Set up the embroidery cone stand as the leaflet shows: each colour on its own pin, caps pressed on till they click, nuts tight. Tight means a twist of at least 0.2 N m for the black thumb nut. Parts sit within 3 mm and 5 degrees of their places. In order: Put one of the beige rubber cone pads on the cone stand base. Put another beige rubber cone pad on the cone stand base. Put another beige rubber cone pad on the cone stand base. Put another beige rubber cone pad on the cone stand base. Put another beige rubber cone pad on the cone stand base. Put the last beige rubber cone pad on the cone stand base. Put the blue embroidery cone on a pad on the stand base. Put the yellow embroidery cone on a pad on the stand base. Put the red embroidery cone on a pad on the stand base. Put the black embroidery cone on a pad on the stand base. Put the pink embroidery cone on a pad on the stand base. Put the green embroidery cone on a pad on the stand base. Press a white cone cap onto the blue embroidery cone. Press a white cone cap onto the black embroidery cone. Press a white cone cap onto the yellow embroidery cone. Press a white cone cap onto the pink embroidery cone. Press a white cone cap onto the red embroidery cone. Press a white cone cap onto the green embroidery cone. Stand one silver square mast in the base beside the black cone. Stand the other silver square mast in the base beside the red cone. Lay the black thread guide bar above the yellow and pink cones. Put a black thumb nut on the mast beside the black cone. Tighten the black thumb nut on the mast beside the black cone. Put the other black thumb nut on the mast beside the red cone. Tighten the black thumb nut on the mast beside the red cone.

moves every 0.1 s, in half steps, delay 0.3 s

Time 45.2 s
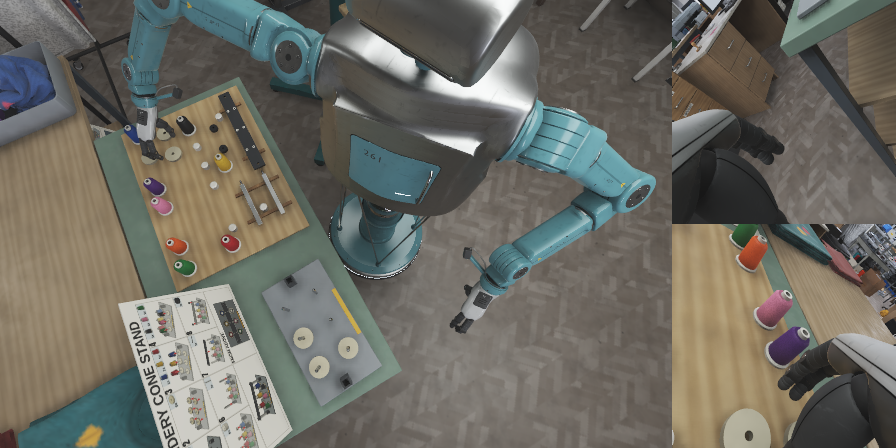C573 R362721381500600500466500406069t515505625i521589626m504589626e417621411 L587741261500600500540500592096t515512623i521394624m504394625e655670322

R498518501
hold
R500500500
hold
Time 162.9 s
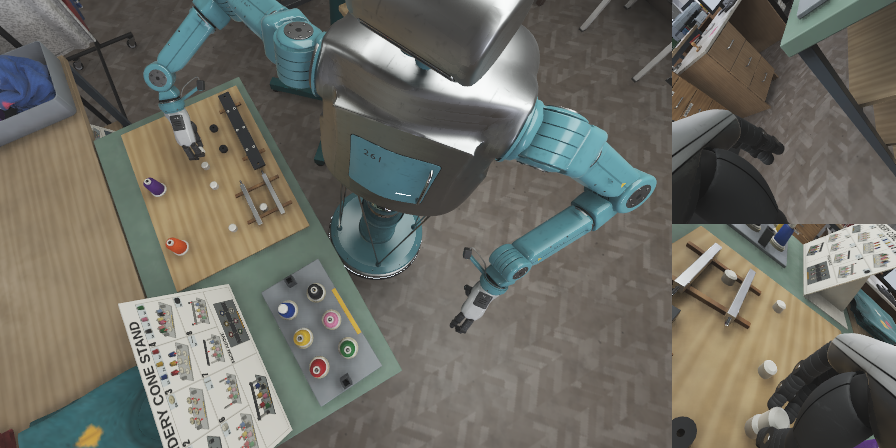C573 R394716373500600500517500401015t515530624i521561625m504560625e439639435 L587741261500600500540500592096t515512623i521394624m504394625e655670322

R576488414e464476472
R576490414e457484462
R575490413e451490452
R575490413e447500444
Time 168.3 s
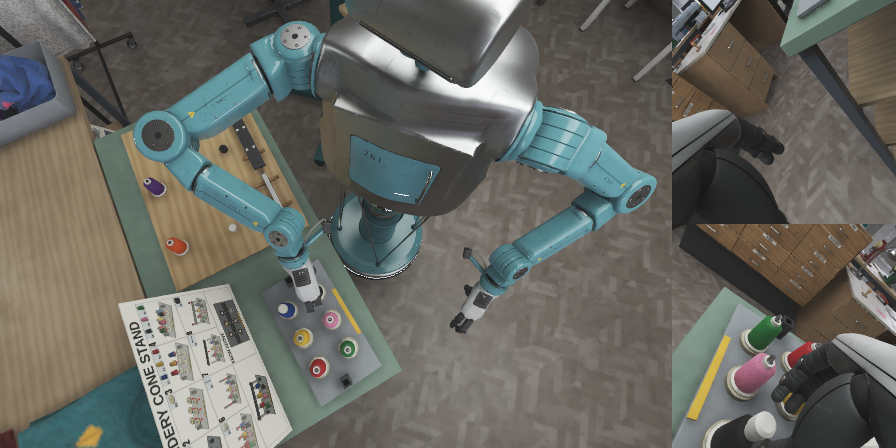C573 R483704270500600500523500403040t515518624i522573625m504574625e418634333 L587741261500600500540500592096t515512623i521394624m504394625e655670322

R422516582e463496621
R425516583500496500500
R426514580500494500500
R424514581502494499500
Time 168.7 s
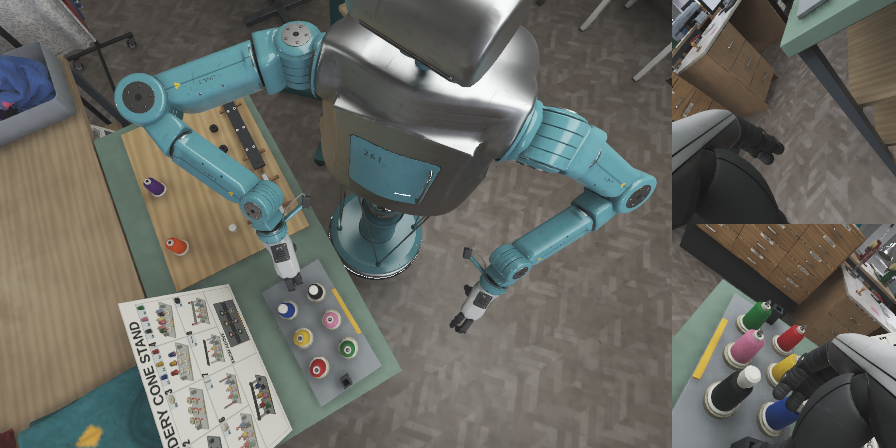C573 R471700284500600500523500403042t515518624i522575625m504575625e410631351 L587741261500600500540500592096t515512623i521394624m504394625e655670322

R423512579503494501500
R424512581501494502500
R424514581500494500500
R426516580500494500500
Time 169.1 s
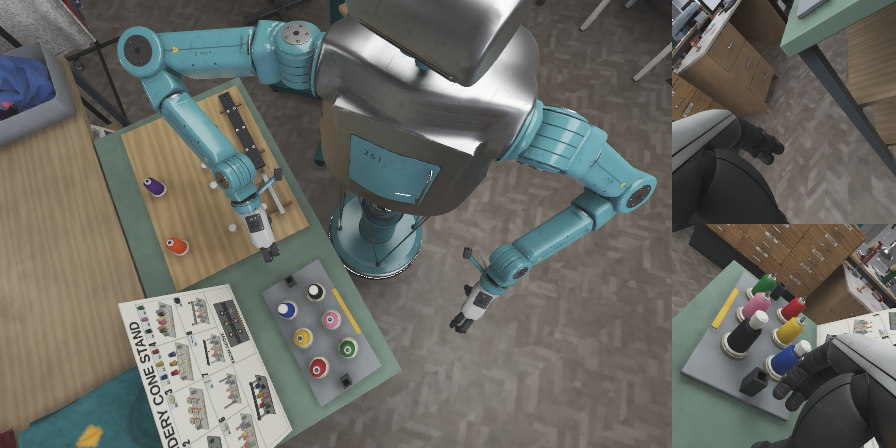C573 R457703299500600499526499403042t515518624i522575625m504575625e406630380 L587741261500600500540500592096t515512623i521394624m504394625e655670322

R427516578501494502500e547510593
R427516578503494501500e547510582
R427516578502494499500
R426518580500494500500
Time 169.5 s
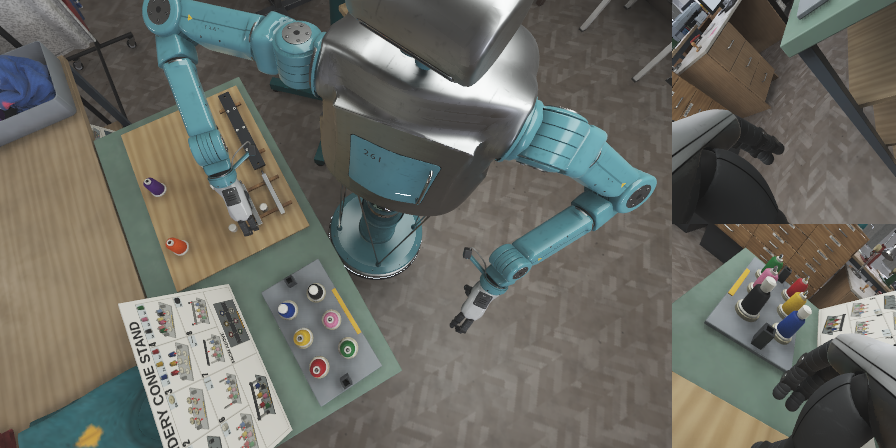C573 R439706319501600499530499405042t515518624i522575625m504575625e414631406 L587741262500600500540500592096t515512623i521394624m504394625e655670322

R424516581501494502500e539506549
R422516580501492502500e538516538
R423516579
R423516579500494500500
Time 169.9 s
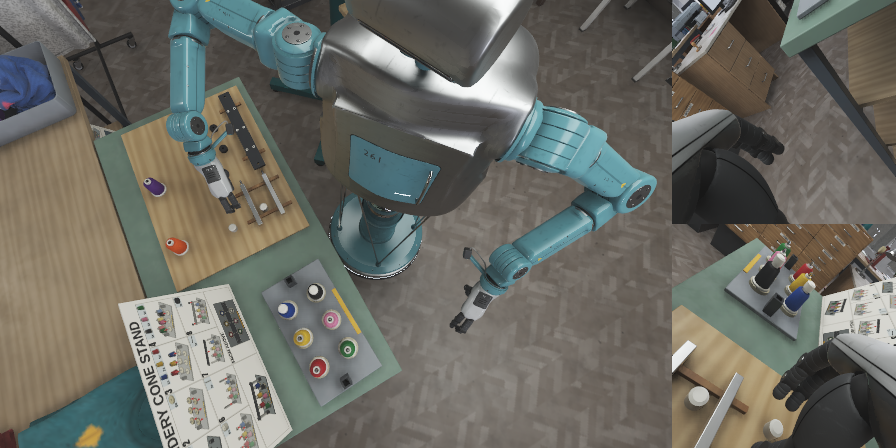C573 R423709335501600500534499406042t515518624i522575625m504575625e424633422 L587741261500600500540500592096t515512623i521394624m504394625e655670322

R426516580502494499500
R427516578503494501500
R434516573501494502500
R446510556501494502500
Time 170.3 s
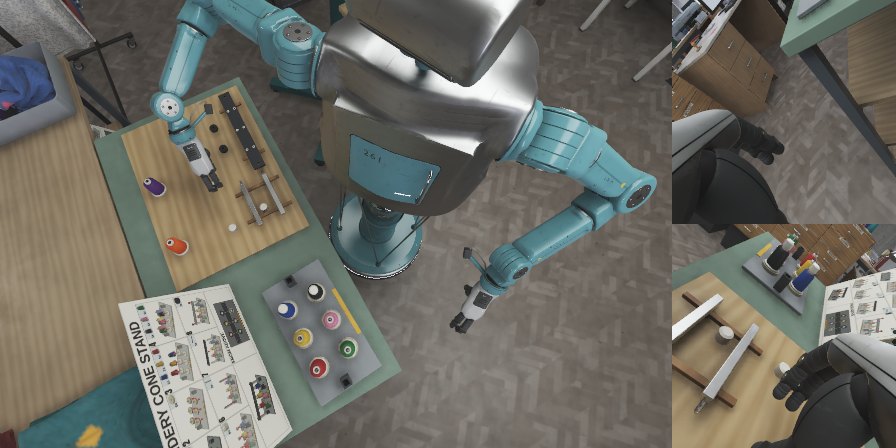C573 R407712353501600499538499407042t515518624i522575625m504575625e430636428 L587741262500600500540500592096t515512623i521394624m504394625e655670322

R462506538
R480502520
hold
hold
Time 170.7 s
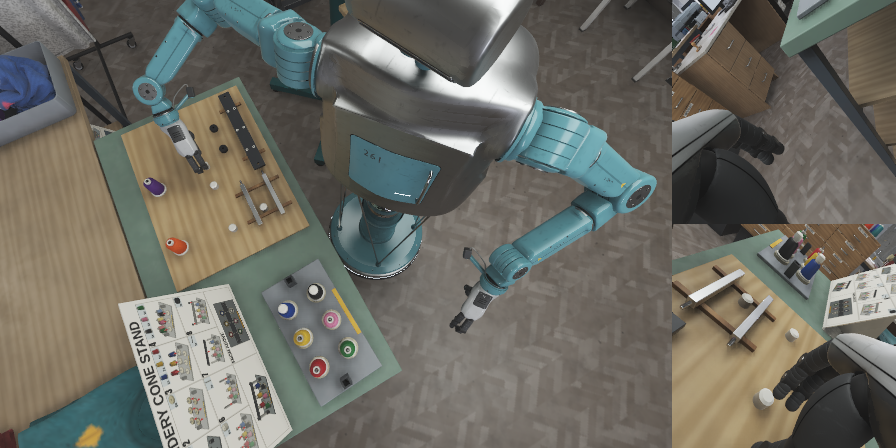C573 R394715368500600499542499409042t515518624i522575625m504575625e430638428 L587741262500600500540500592096t515512623i521394624m504394625e655670322

hold
R500518500
R498536501e493518490
R498552501
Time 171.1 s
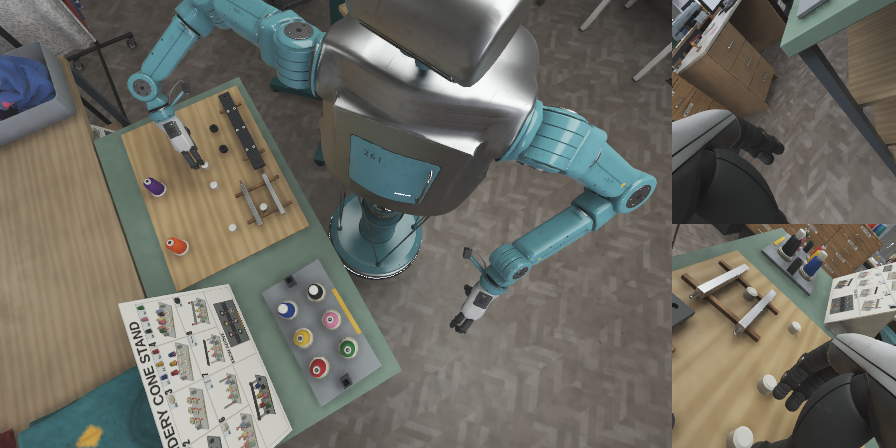C573 R391716370500600500542500409042t515518624i522575625m504575625e430638428 L587741261500600500540500592096t515512623i521394624m504394625e655670322

R498560501
R498554501
R500538500
R502520499
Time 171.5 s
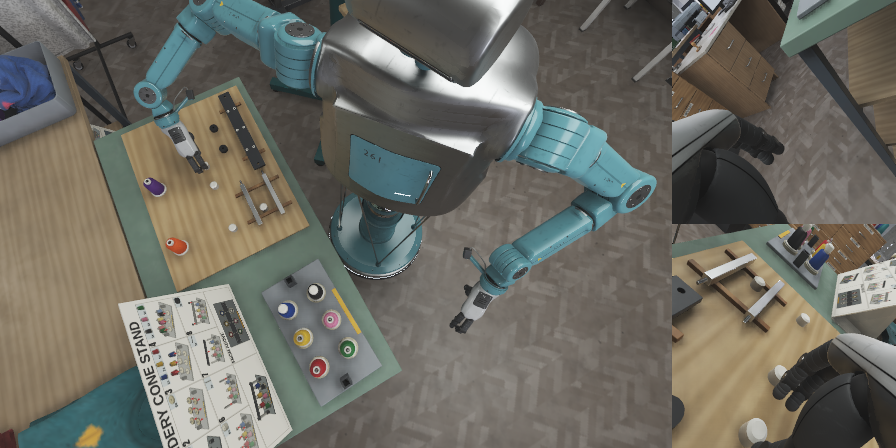C573 R391724370500600500542500409042t515518624i522575625m504575625e429641426 L587741261500600500540500592096t515512623i521394624m504394625e655670322

R501506502
hold
hold
Rt500503500i500498500m500497500
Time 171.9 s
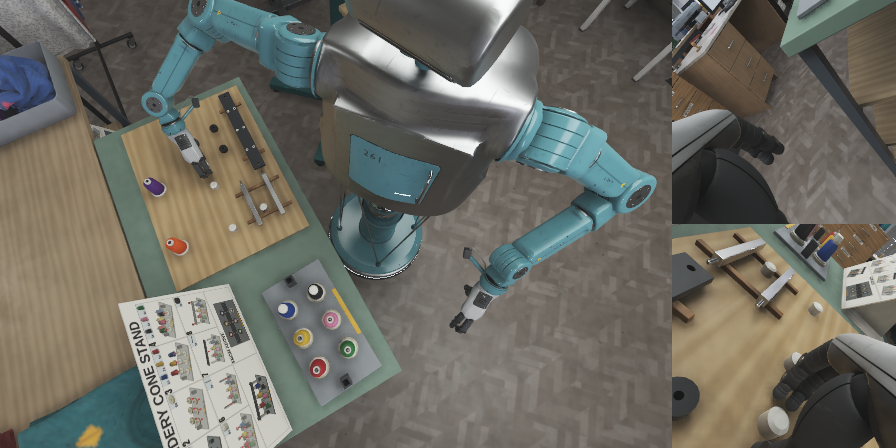C573 R391731370500600500542500409042t515518624i522575625m504575625e427644423 L587741261500600500540500592096t515512623i521394624m504394625e655670322

Rt500505500i500496500m500495500
Rt500505500
Rt500504500i500496500m500495500
Rt500504500i500496500m500495500
Rt500504500i500496500m500495500
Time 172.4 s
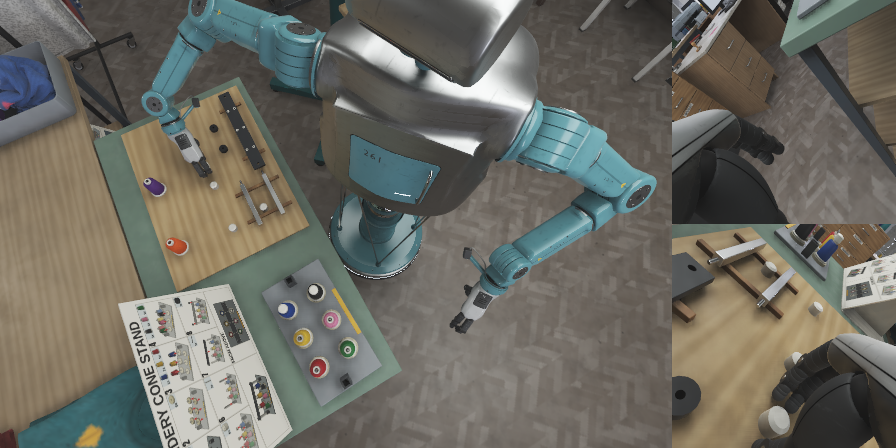C573 R391731371500600500542500409037t515521624i522573625m504573625e427644423 L587741261500600500540500592096t515512623i521394624m504394625e655670322

Rt500504500i500496500m500495500
Rt500504500i500496500m500495500
Rt500504500i500496500m500495500
Rt500505500i500496500m500495500
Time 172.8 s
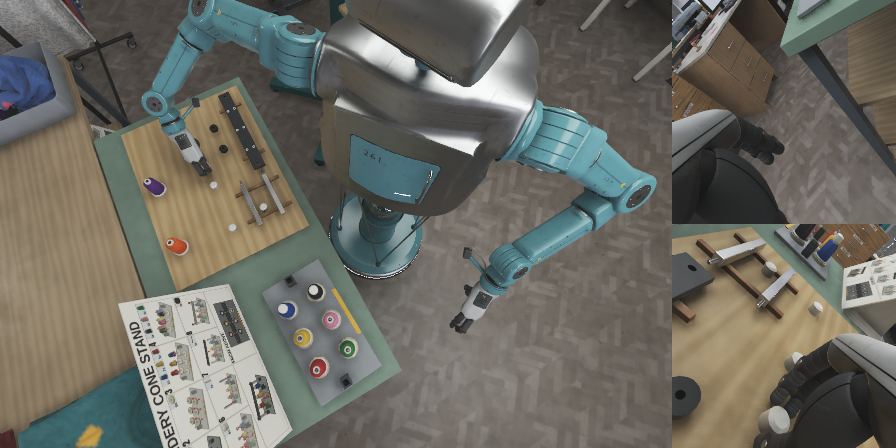C573 R391731371500600500542500409026t515526624i522568625m504566625e427644423 L587741261500600500540500592096t515512623i521394624m504394625e655670322

Ri500496500m500495500
Rt499499500i500496501m501500500
R500498500t500504499i499499500m501498499
R500482500t500513496i499495498m501495498
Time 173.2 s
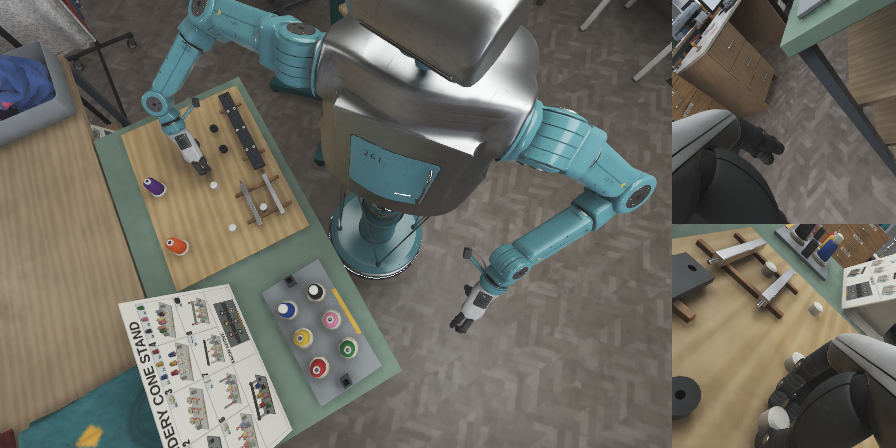C573 R391731371500600500542500409018t516530625i522563625m504561626e427644423 L587741261500600500540500592096t515512623i521394624m504394625e655670322

R501462497t502521493i499491496m500493497
R512440482t501516495i500492497
R525428463
R541444438
